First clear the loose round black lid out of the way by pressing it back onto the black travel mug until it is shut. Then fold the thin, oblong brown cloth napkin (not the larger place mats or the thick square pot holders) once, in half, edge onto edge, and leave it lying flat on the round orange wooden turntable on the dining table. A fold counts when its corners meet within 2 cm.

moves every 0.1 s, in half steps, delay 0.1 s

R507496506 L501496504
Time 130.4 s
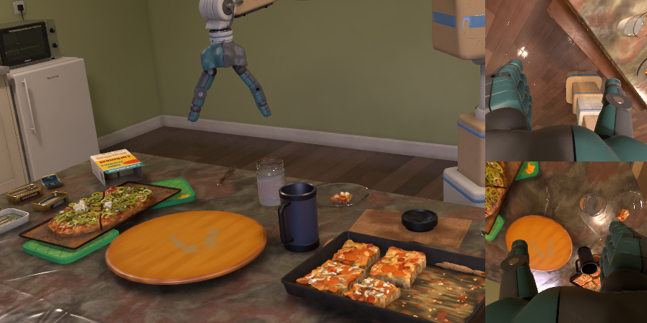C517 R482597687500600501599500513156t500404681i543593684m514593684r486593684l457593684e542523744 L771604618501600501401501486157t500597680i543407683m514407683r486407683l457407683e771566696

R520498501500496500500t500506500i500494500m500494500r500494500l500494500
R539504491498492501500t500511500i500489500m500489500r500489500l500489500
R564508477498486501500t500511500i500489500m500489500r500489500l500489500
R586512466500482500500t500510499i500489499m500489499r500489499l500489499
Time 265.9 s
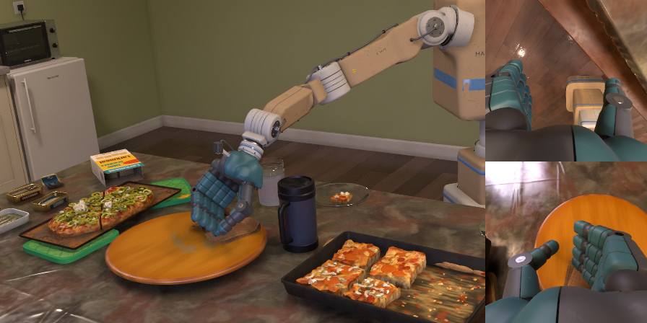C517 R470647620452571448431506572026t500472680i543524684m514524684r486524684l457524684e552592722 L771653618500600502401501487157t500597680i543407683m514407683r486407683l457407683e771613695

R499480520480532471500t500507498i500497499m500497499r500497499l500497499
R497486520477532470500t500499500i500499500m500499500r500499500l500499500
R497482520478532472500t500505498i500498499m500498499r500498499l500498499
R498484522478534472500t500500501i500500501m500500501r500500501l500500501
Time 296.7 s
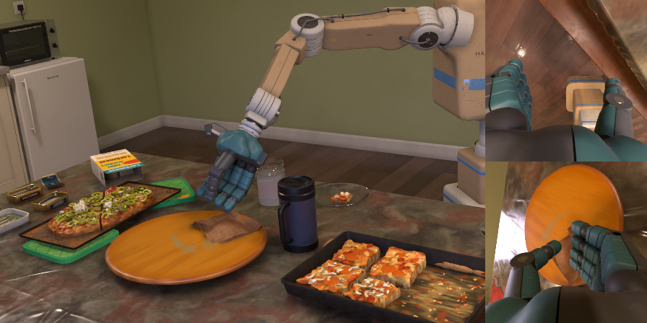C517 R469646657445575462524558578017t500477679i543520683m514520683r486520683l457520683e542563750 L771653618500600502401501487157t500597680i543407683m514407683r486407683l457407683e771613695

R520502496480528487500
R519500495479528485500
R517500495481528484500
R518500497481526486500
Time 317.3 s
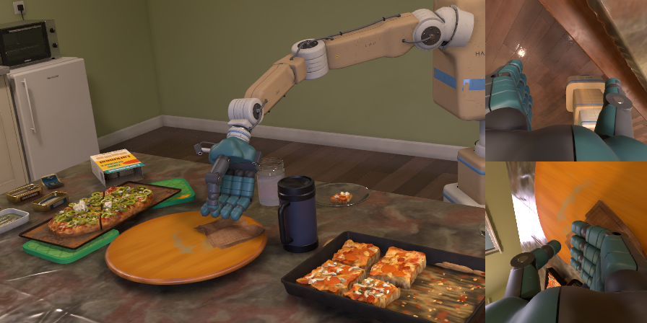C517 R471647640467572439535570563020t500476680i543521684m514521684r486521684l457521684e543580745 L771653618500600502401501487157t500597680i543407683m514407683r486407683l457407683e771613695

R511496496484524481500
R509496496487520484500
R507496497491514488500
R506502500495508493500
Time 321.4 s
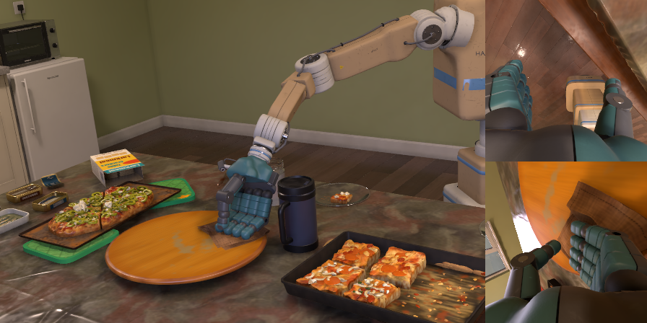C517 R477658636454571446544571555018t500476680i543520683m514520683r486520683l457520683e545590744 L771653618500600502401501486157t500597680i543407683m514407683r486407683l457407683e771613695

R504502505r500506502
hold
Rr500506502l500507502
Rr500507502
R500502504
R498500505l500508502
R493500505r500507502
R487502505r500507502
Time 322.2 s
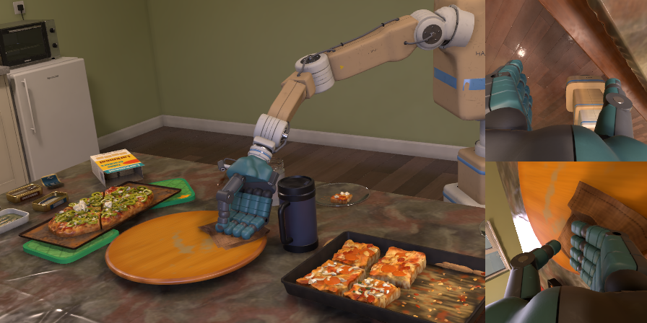C517 R477658636454571446544570556020t500476680i543521683m514521683r486521683l457521683e545590743 L771653618500600502401501486157t500597680i543407683m514407683r486407683l457407683e771613695

R485502506
R486502508
R490502508501498502500
R496502512501494504500
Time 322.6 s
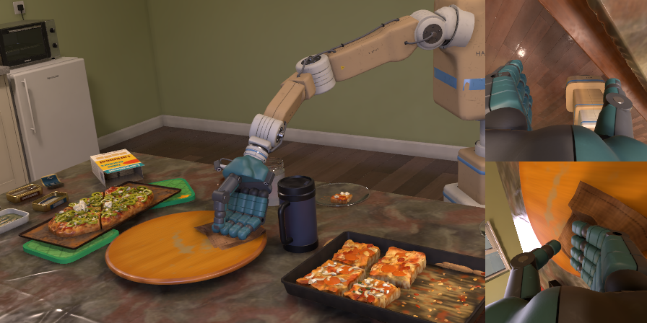C517 R474658636455571446544570556020t500476680i543521683m514521683r486522683l457521683e546591742 L771653618500600502401501487157t500597680i543407683m514407683r486407683l457407683e771613695

R498502516503492503500
R497500519503488501500
R497502519501486502500
R497500520501486502500l500506502
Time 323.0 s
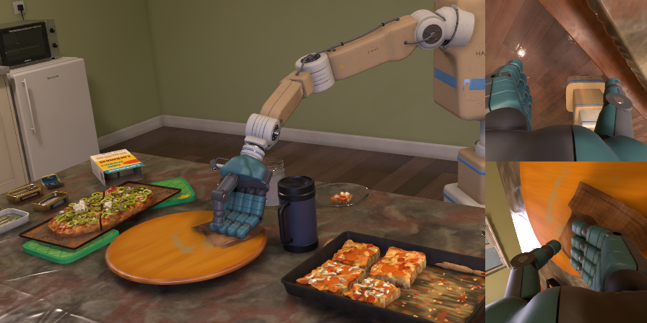C517 R474658638459571443540570559020t500476680i543522684m514522684r486522684l457522683e545589744 L771653618500600502401501487157t500597680i543407683m514407683r486407683l457407683e771613695

R497500519501488502500
R498500516501490502500
R498500512501494502500r500505502
hold
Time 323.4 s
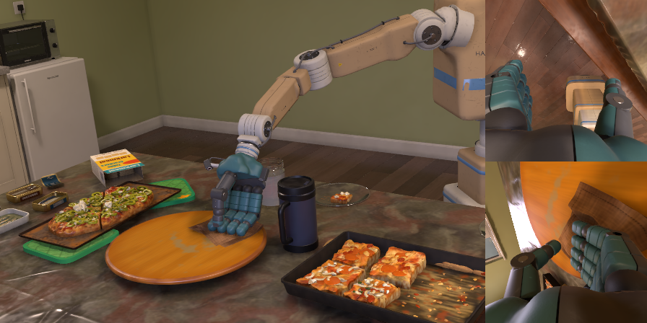C517 R473658641464571440534570562021t500476680i543522684m514522684r486522684l457522684e544587746 L771653618500600502401501487157t500597680i543407683m514407683r486407683l457407683e771613695

hold
R500478504
R498456505504498505500t500497500i500502500m500502500r500507501l500508501
R497452503509490512500r500504500l500505500
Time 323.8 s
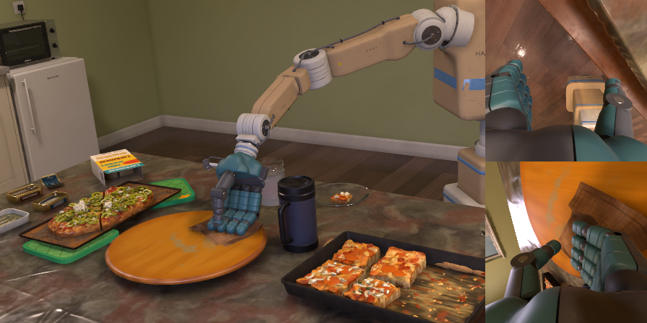C517 R473655641464571440534570563022t500476680i543523684m514523684r486523684l457523684e543584746 L771653618501600502401501487157t500597680i543407683m514407683r486407683l457407683e771613695

R497464503516482518500r500501499l500501499
R493478503521480520500t500496500i500501499m500501499r500501499l500502499
R489484500521480522500t500497500l500501499
R492488501521478522500t500495500i500504500m500504500r500504500l500504500
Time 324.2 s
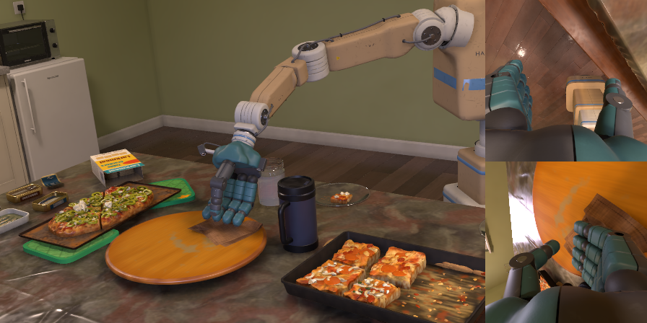C517 R471649641462574445516564575027t500472680i543525684m514525684r486525684l457525684e543582743 L771653618500600502401501486157t500597680i543407683m514407683r486407683l457407683e771613695

R493488503520478522500t500497500i500502500m500502500r500502500l500502500
R492488501520480522500t500494500i500505500m500505500r500505500l500505500
R494488500520480522500t500497500i500502500m500502500r500502500l500502500
R494488500521480522500t500493500i500506500m500506500r500506500l500506500
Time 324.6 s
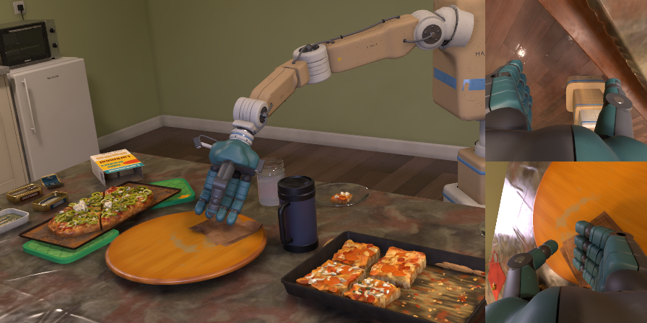C517 R468648640458576450493552585035t500468681i543529684m514529684r486529684l457529684e544583740 L771653618501600502401501487157t500597680i543407683m514407683r486407683l457407683e771613695

R493488503521480520500t500498500i500502500m500502500r500502500l500502500
R493490503519480521500t500493500i500507500m500507500r500507500l500507500
R493492503520480522500t500498500i500502500m500502500r500502500l500502500
R493496503520480522500t500493500i500507500m500507500r500507500l500507500
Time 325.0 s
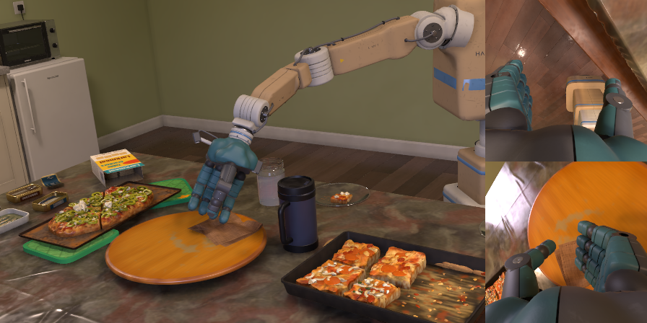C517 R466647640454576455472536589045t500464681i543534684m514534684r486534684l457534684e545584737 L771653618501600502401501487157t500597680i543407683m514407683r486407683l457407683e771613695

R494500500520480522500t500498500i500501500m500501500r500501500l500501500
R493502503521480522500t500493500i500506500m500506500r500506500l500506500
R493500503521478520500t500498500i500501500m500501500r500501500l500501500
R493500503519478521500t500493500i500507500m500507500r500507500l500507500
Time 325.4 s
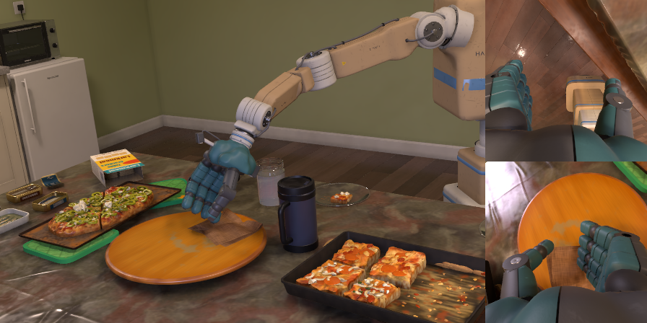C517 R464648639448575460454515587053t500460681i543538684m514538684r486538684l457538684e546587734 L771653618501600502401501487157t500597680i543407683m514407683r486407683l457407683e771613695

R493502503520480522500t500498500i500501500m500501500r500501500l500501500
R494502502520480522500t500493500i500507500m500507500r500507500l500507500
R494500500520480522500t500497500i500501500m500501500r500501500l500501500
R493502503519480521500t500492500i500507500m500507500r500507500l500507500
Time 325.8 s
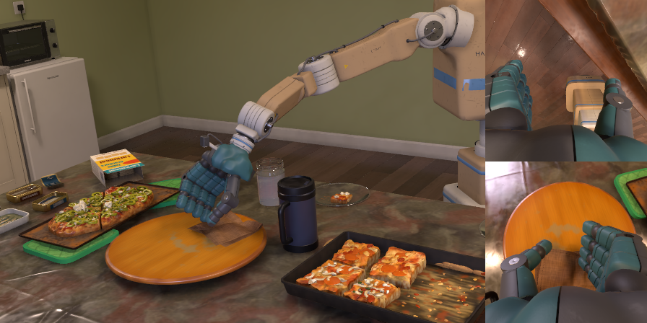C517 R461649639443573462439493579061t500456681i543543684m514543684r486543684l457543684e548590732 L771653618500600502401501487157t500597680i543407683m514407683r486407683l457407683e771613695

R493504503518482519500t500497500i500501500m500501500r500501500l500501500
R495510504514486514500t500493500i500507500m500507500r500507500l500507500
R501518504508492510500t500491500i500508500m500508500r500508500l500508500
R502512506
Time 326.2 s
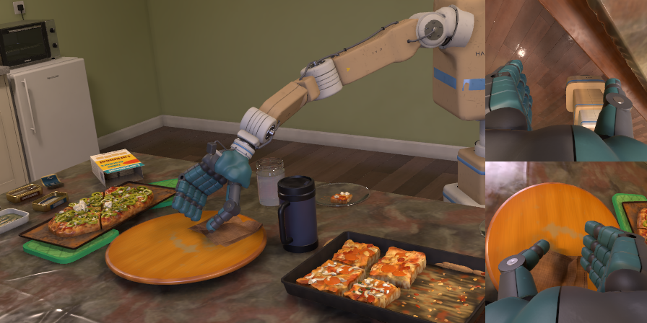C517 R459652639439570464432476569071t500451681i543547684m514547684r486547684l457547684e549594730 L771653618500600502401501487157t500597680i543407683m514407683r486407683l457407683e771613695

hold
hold
hold
R506500504497500499500
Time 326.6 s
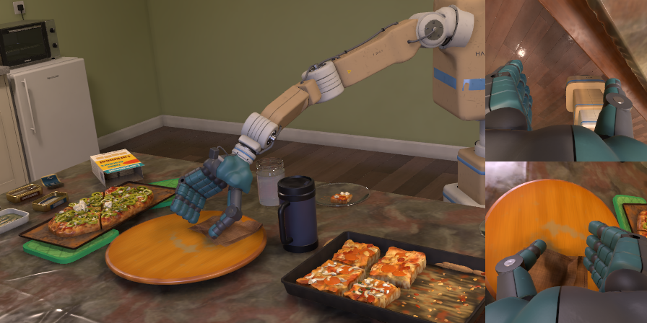C517 R459654639438570464432475569083t500444681i543553684m514553684r486553684l457553684e549594730 L771653618500600502401501487157t500597680i543407683m514407683r486407683l457407683e771613695

R509504505495500498500
R509506505
R505504507497500499500
R504502505
